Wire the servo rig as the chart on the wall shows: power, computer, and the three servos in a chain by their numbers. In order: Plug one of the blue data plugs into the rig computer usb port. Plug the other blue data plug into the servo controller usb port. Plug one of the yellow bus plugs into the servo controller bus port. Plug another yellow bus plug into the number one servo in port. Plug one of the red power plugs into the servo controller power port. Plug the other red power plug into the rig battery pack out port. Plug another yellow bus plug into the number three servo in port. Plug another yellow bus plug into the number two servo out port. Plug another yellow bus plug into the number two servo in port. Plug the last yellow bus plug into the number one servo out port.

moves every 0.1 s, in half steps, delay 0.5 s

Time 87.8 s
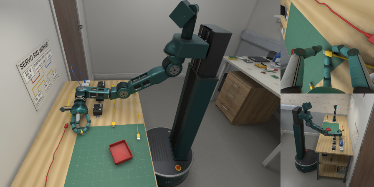C536 R424672393513571431486570570032t500475653i521512652m479512652e479642454

Rt500515490i480488485m520488485
Rt500523484i469482474m531482474
Rt500521485i468481472m533481472
Rt500511492i468481472m533481472
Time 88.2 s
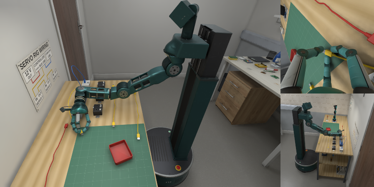C536 R424673393513571431486570570020t500482653i516509652m484509652e479642454

Rt500504498i467481471m533481471
Rt500502500m534481470
Ri466481470m534481470
Ri466481470m534481470
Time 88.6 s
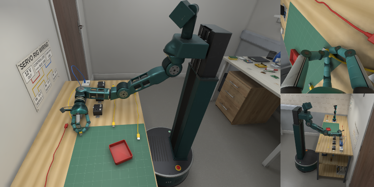C536 R424673393514571431487570570005t500501641i513507650m486508650e479642454

Ri466481470m534481470
Ri466481470m534481470
Rt500501501i466482470m534482470
Ri466482470m534482470
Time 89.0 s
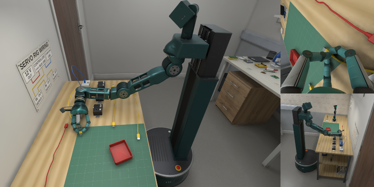C536 R424673393514571431487570570006t500503639i513507650m487508650e479642454

Ri466482469m535482469
R500502500i465482469m535482469
R500494500t500500501i465482469m535482469e500492500
R500484500i465482469m535482469e500482500
R500472500i465482469m535482469e500470500
R500462500t500500502i465482469m535483469e500462500
R500454500i465483469m535483469e500460500
R500446500t500499502i465483468m535483468e500460500
R500452500i464483468m536483468e500460500
R500458500i464483468m536483468e500460500
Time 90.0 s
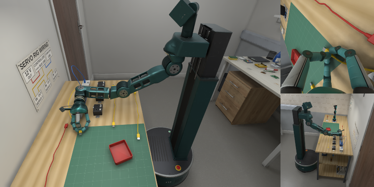C536 R424671393514571431487570570006t500503639i513507650m487508650e479641454

R500462500i464483468m536483468e500462500
R500462500i464483468m536484468e500462500
R500464500t500498503i464483468m536484468e500462500
R500464500i464483468m536484468e500462500
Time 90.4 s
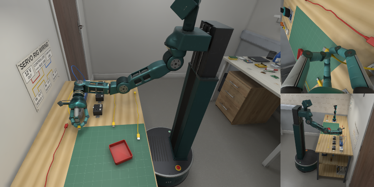C536 R424660393513571431486570570006t500503640i513507650m487508650e479632454

R500460500i464483467m536484467e500462500
R500460500i464483467m536484467e500462500
R500462500t500497503i463483467m537484467e500462500
R500464500t500497504i463483467m537484467e500462500
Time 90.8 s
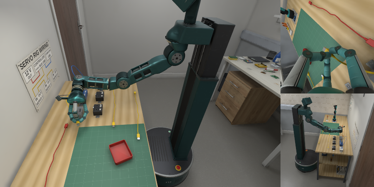C536 R424652393514571431487570570006t500503640i513507650m487508650e479624454

R500462500i463483467m537484467e500462500
R500462500t500498503i463483467m537484467e502462500
R502464500t500499501i463483467m537484467e502462500
R502460500t500501500i463483467m537484467e500460500
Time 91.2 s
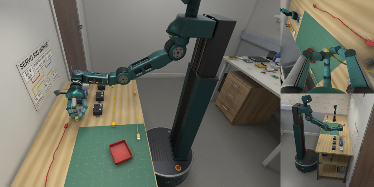C536 R424644393514571431487570570006t500503640i513507650m487508650e479615454

R500456500i463483467m537484467e500458500
R500458500i464483467m537484467e500458500
R500460502i464483467m537484467e500458500
R500460502i464483467m537484467e500458500
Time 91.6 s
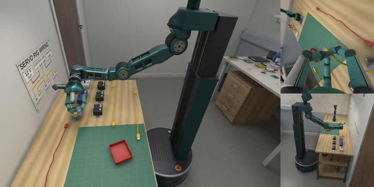C536 R424635393513571431487570570004t500501642i513507650m487508650e479607454

R500460500i464483467m537484467e500458500
R500458500i464483468m537484467e500458500
R500462500t500501500i464483468m537484467e500458500
R500468500i464483467m537484467e500458500
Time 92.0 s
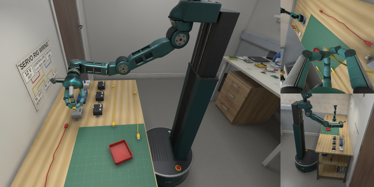C536 R424626393513571431487570570004t500500642i513507649m487508650e480598454

R500478500i463483467m537484467e500468500
R500488500i463483467m537484467e500484500
Ri463484467m537484467
Ri463484467m537484467
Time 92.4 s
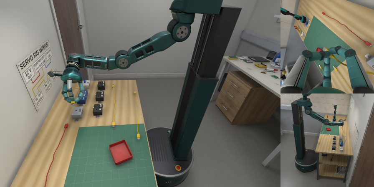C536 R424617393514571431487570570004t500500642i513507649m487508650e480589454

Ri463484467m537484466
Ri463484467m537484466
Ri463484467m537484466
R501502510501500504500i463484467m537484466
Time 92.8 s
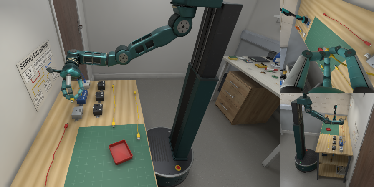C536 R424614393514571431487570570004t500500642i513507649m487508650e479583454

R500506526504498513500i463484467m537484466
R500514546509498521500i463484467m537484466
R499520564512496528500i463484467m537484466
R500524577516496532500i463484467m537484466
R500524585517498537500i463484467m537484466
R502528589519500539500i463484467m537484466
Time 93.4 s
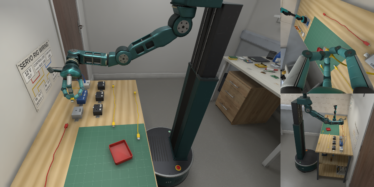C536 R424614394512572432485569571004t500500642i513507649m487508650e480583454

R502528589521500539500i463484467m537484466
R504528589521500539500i463484467m537484466
R504528589521500539500i463484467m537484466
R504528589523500539500i463484467m537484466
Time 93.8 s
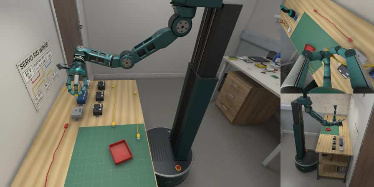C536 R424619409496580440469556577004t500500642i513507649m487508650e485592460

R504528589523500537500i463484467m537484466
R504528589523500536500i463484467m537484466
R506528590523500536500i463484467m537484466
R506528590525498536500i463484467m537484466
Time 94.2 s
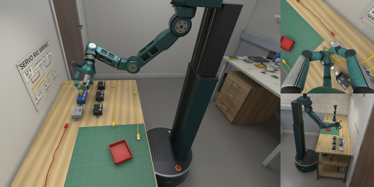C536 R424625429471583452456533584004t500500642i513507649m487508650e494602467

R506526588528498532500i463484467m538484466
R506526588528496530500i463484467m538484466
R506526588528492528500i463484467m538484466
R508526588531488524500i463484467m538484466
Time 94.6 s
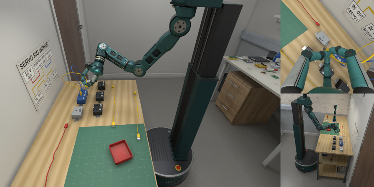C536 R424631449448579467450504587004t500500642i513507649m487508650e505610472

R508524588533486521500i463484467m538484466
R508524586534484519500i463484467m538484466
R509526582534482515500t500500501i463484467m538484466
R510526578535478511500i463484467m538484466
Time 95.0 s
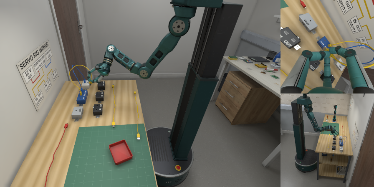C536 R426637469431569480450475583004t500500642i513507649m487508650e515616476

R508526576536474505500i463484467m538484465
R507530566536470501500i463484467m538484465
R505532553537466497500i463484467m538484465
R503534537535464493500i463484467m538484465
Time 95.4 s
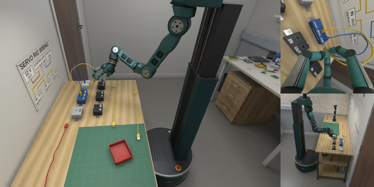C536 R428642488422562487448448568004t500500642i513507649m487508650e519618480

R501532522532466490500i463484467m538484465
R501530510528470490500i463484467m538484465
R500524502521476491500i463484467m538484465
R500514500513484494500i463484467m538484465
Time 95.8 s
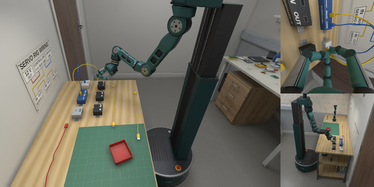C536 R430649503423563487438432540004t500500643i513507649m487508650e519616485

Ri463484467m538484465
R500500500502500500500i463484467m538484465
Ri463484467m538484465
Ri463484467m538484465
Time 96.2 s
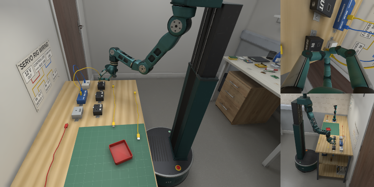C536 R430656508431571483427432507004t500500643i513507649m487508650e514613487

Ri463484467m538484465
Ri463484467m538484465
Ri463484467m538484465
Ri463484467m538484465
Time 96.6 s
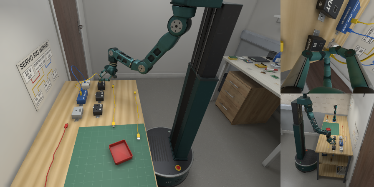C536 R430657508433573483426433501004t500500643i513507649m487508650e513613486

Ri463484467m538485465
Ri463484467m538485465
Ri463484467m538485465
Ri463484467m538485465
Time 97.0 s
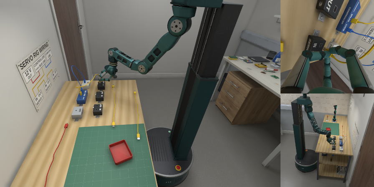C536 R430657508433573484426433501004t500500643i513507649m487508650e513613486

Ri463484467m538485465
R500506500500498498500i462484467m538485465
R500514500501494496500i462484467m538485465
R498516500501492496500i463484467m538485465
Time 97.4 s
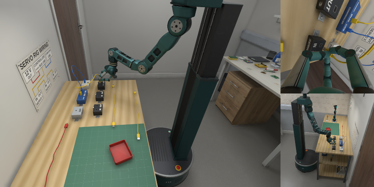C536 R430657508433573484426433501004t500500643i513507649m487508650e513613486

R500516500i463484467m538485465
R500514500i463484467m538485465
R500512500i462484467m538485465
R500512500i462484467m538485465
R500512500i463484467m538485465
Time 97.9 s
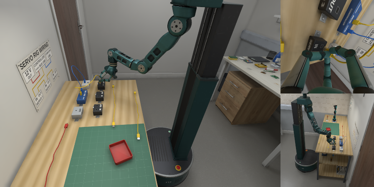C536 R430659508435574482425434499004t500500643i513507649m487508650e512612487

R500514500i462484467m538485465
R500514500i462484467m538485465
R500512500i462484467m538485465
Ri462484467m539485465
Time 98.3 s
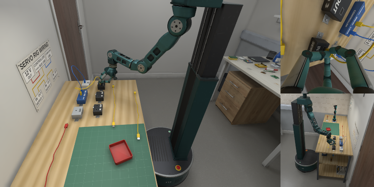C536 R430662508436574481425434498004t500500643i513507649m487508650e512612487

Ri462484467m538485465
Ri463485468m538485465
Ri463485468m538485465
R500512498i462484467m538485465
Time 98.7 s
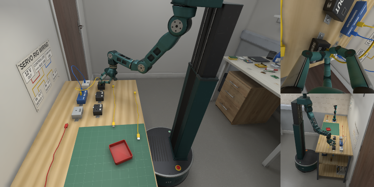C536 R430663508435574481425434498004t500500643i513507649m487508650e512612487

R502516498i462484467m538485465
R502522498i462484467m539485465
R502526498i462485467m539485465
R502530498i462484467m539485465
R502528500i463485468m539485465
R504530499t500508493i468481472m532481472
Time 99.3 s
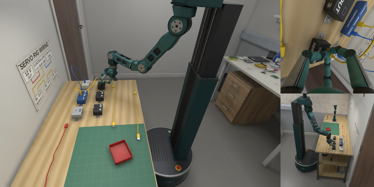C536 R430663508435574481425434498004t500500643i513507649m487508650e512612487

hold
hold
hold
Rt500506496i468481473
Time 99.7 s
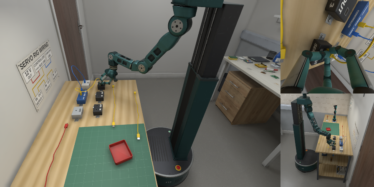C536 R430665508434573481426433498004t500500643i513507649m487508650e512612487

R502520498t500503498i482489488m518489488
R500508498t500499500i499500500m501500500
R498504498i501500500m499500500
R498504500t500497501m499500500
R500500500i501500500
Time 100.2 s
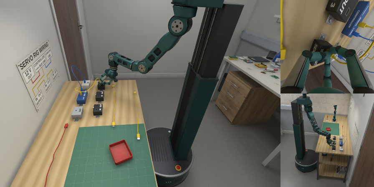C536 R430665508434573481426432498005t500502640i513507649m487508649e513612487

R502496500
R504492501
R508488503m500500499
R516486504i499499499
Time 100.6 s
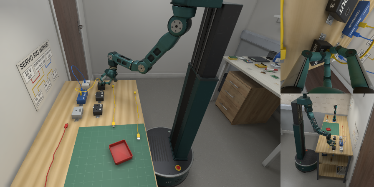C536 R430666508435574481425434498008t500502640i515509650m485509650e512612487

R523486507
R535484511m501500500
R544484514t500490505i501501501m499501501
R552482515502500502500t500485508i503501502m498501502
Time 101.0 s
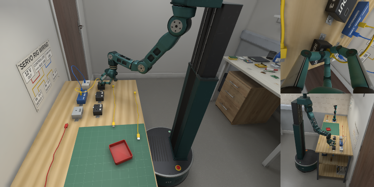C536 R431664508436574481425434498008t500500641i516509650m484509650e512612487

R558478518503500506500t500484509i503502503m497502503
R552474501513492510500t500492507i500500502m500500502
R536470473525476511500t500497504m502499501
R522466444533462511500i497498501m504498501
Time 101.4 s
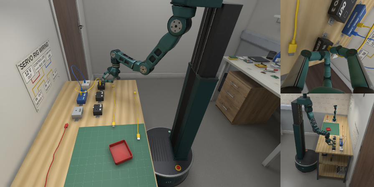C536 R437661510436574481425434498007t500499641i515509649m485509649e516614487

R514466427537454511500t500502499i496498498m505497498
R507470418537452511500t500509496i487493494m512493494
R504474414537454511500t500500501i499499500m501500500
R500476411535456509500t500498502
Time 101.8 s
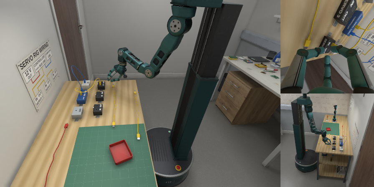C536 R448656511433572483428431490021t500483651i517510652m483510652e526619484

R494478412533456509500
R488482412533454509500
R484486411533456509500
R478486410533456509500
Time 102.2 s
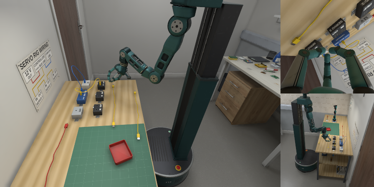C536 R451649495433572480444434449006t500488650i509505649m491505649e533623474

R472486411533456511500
R468488413533456511500
R463492414535456509500
R461492414535458509500
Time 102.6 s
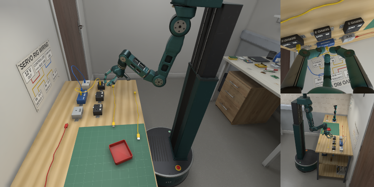C536 R449644476436574478470449419015t500484653i513508652m487508652e538625467

R459492414535460511500
R457492413535458511500
R457492415535458511500
R457492417535460511500
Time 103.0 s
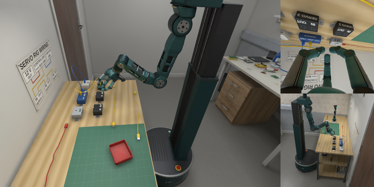C536 R443642456439576476502472404015t500484653i514508652m487508652e536624462

R455494415537462511500
R455494415537462511500
R455494417537460511500
R455494417537460511500
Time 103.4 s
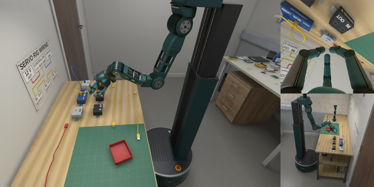C536 R433640438441578479534500406015t500484653i514508652m487508652e530622456

R455494419537462511500
R455494419537462511500
R455494417535460511500
R455494419535460511500
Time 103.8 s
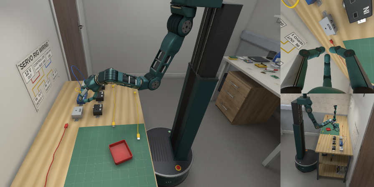C536 R423639420441579484558528423015t500484653i514508652m487508652e523619448

R454494421535460511500
R457494428533462511500
R464494437529466508500
R471494450524470505500
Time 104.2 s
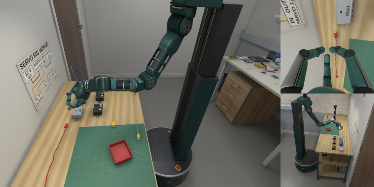C536 R413638402439579489574550455015t500484653i514508652m487508652e515613439

R477496463516476504500
R485498478510486503500
R495498493504494501500
hold
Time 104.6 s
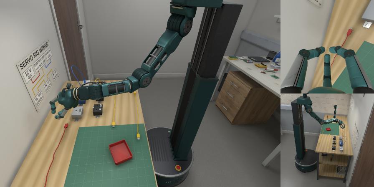C536 R403636385437577492578563492015t500484653i514508652m487508652e507604430

R500500502
hold
hold
R500504500
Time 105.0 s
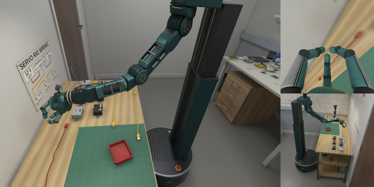C536 R399635378436577492576564511015t500484653i514508652m487508652e502596425

R500514500e500514500
R500526500e500530500
R500540502e500542500
R500550500e500542500
R500554500e500542500
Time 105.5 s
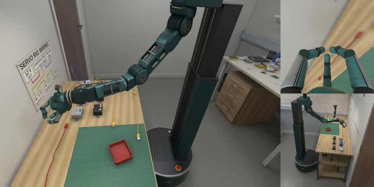C536 R399635378436577491576564511015t500484653i514508652m487508652e502596425

R500550500e500540500
R500540500e500540500
R500540500e500540500
R500540500e500540500
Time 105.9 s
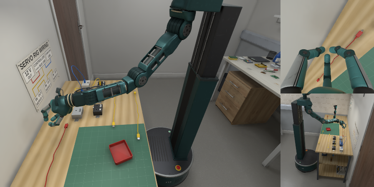C536 R399641378436577491576564511015t500484653i514508652m487508652e502602425

R500538500e500540500
R500538500e500540500
R500538500e500540500
R500538500e500540500
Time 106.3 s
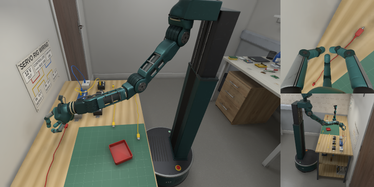C536 R399652378436577491576564511015t500484653i514508652m487508652e502611425

R500530500e500542500
R500516500e502530500
hold
hold
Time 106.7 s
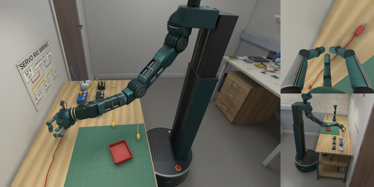C536 R399660378436577491576564511015t500484653i514508652m487508652e502619425

hold
hold
R500520502
R500534502
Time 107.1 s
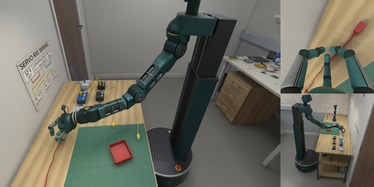C536 R399667378436577491576564511015t500484653i514508652m487508652e502627425

R500532500
R502520500
R518510502
R535504507
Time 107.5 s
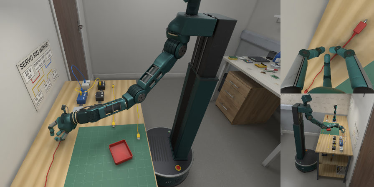C536 R399666378436577491576564511015t500484653i514508652m487508652e502627425

R545502508
R546502506m499501500
R544502506
R543502508i501501501
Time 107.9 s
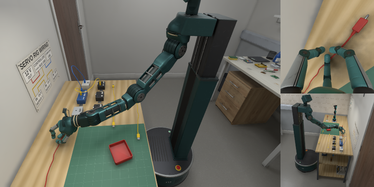C536 R399672378436577491576564511015t500484653i514508652m487508652e501626425

R544500506m498501501
R544500506
R541502508
R539500507m500500501
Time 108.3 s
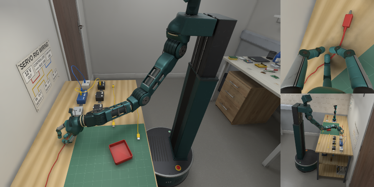C536 R408673380436577491576564511015t500484653i513508652m487508652e509635428

R522492503m500500501
R500482500m500500499
R486470496m500500499
R482464498
